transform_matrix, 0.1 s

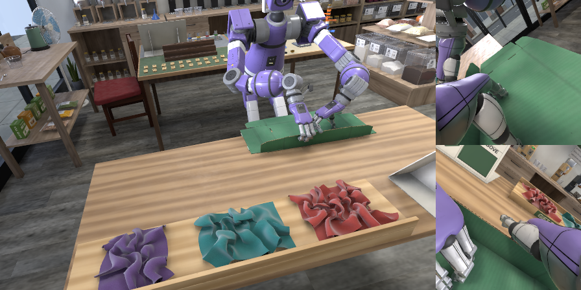R 650 -65 40, 0 0 -100, 100 3 0, 0, tips 64 96 80, 23 80 105, 5 84 111, -14 79 106. L 587 54 15, 1 -3 -100, -2 100 -3, 96, tips 15 12 123, 21 -104 125, 5 -106 125, -13 -107 122. Base. Camera 1518 -515 658, -82 9 -57, 16 98 -7
right matrix: -0.029 1.000 -0.004 0.650 1.000 0.029 0.003 -0.065 0.003 -0.004 -1.000 0.040; gripper: 0.000; thumb: 0.064 0.096 0.080; index: 0.023 0.080 0.105; middle: 0.005 0.084 0.111; ring: -0.014 0.079 0.106
left matrix: -1.000 -0.020 0.011 0.587 -0.021 0.999 -0.026 0.054 -0.010 -0.027 -1.000 0.015; gripper: 0.096; thumb: 0.015 0.012 0.123; index: 0.021 -0.104 0.125; middle: 0.005 -0.106 0.125; ring: -0.013 -0.107 0.122
base: 0.000 0.000 0.000

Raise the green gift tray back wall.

right matrix: -0.029 1.000 -0.001 0.650 1.000 0.029 0.002 -0.064 0.002 -0.001 -1.000 0.040; thumb: 0.064 0.095 0.080; index: 0.023 0.078 0.104; ring: -0.013 0.075 0.104
left matrix: -1.000 -0.029 0.000 0.587 -0.029 0.999 0.015 0.055 0.000 0.015 -1.000 0.003; index: 0.021 -0.105 0.125; middle: 0.002 -0.109 0.126
